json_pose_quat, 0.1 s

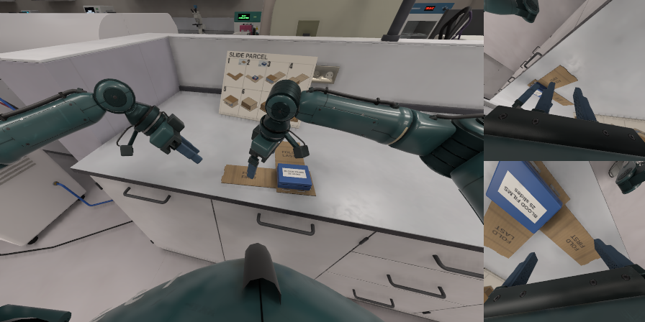R 473 -25 972, 21 11 -97, -84 52 -12, 110. L 444 164 1010, 14 -56 -81, 87 46 -16, 36. Base. Camera 112 7 1302, 73 6 -68, 8 -100 0
{"right": {"position": [0.473, -0.025, 0.972], "rotation": [0.119, -0.488, 0.864, -0.001], "gripper": 0.110}, "left": {"position": [0.444, 0.164, 1.010], "rotation": [0.212, 0.472, 0.827, -0.219], "gripper": 0.036}, "base": [0.000, 0.000, 0.000]}

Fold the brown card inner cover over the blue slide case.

{"right": {"position": [0.475, -0.009, 0.965], "rotation": [0.087, -0.552, 0.829, -0.002]}, "left": {"position": [0.453, 0.158, 0.998], "rotation": [0.230, 0.517, 0.788, -0.241]}}
